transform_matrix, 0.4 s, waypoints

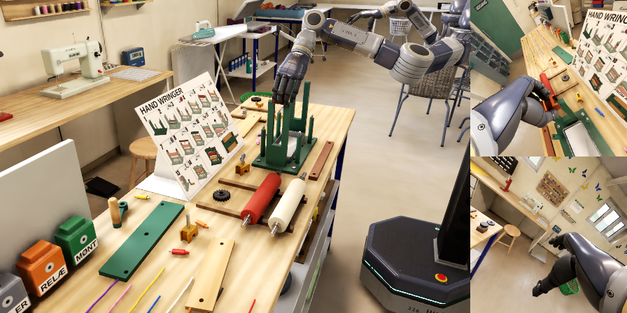R 489 -359 313, 42 0 -91, 91 1 42, 96, tips 15 -12 123, 21 106 124, 4 106 125, -13 107 122, -28 104 102. L 585 577 248, 18 1 -98, -3 -100 -2, 22, tips 15 -29 124, 20 -66 125, 4 -66 125, -13 -64 122, -27 -64 109. Base. Camera 279 1596 600, 36 -81 -47, -91 -41 0
right matrix: -0.005 0.907 0.422 0.489 1.000 0.007 -0.003 -0.359 -0.006 0.422 -0.907 0.313; gripper: 0.096; thumb: 0.015 -0.012 0.123; index: 0.021 0.106 0.124; middle: 0.004 0.106 0.125; ring: -0.013 0.107 0.122; little: -0.028 0.104 0.102
left matrix: 0.983 -0.028 0.181 0.585 -0.031 -0.999 0.014 0.577 0.181 -0.019 -0.983 0.248; gripper: 0.022; thumb: 0.015 -0.029 0.124; index: 0.020 -0.066 0.125; middle: 0.004 -0.066 0.125; ring: -0.013 -0.064 0.122; little: -0.027 -0.064 0.109
base: 0.000 0.000 0.000

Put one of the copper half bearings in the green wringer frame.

left matrix: 0.962 -0.035 0.272 0.586 -0.038 -0.999 0.005 0.577 0.272 -0.016 -0.962 0.216; gripper: 0.007; thumb: 0.016 -0.041 0.121; index: 0.020 -0.060 0.123; middle: 0.005 -0.061 0.123; ring: -0.013 -0.062 0.121
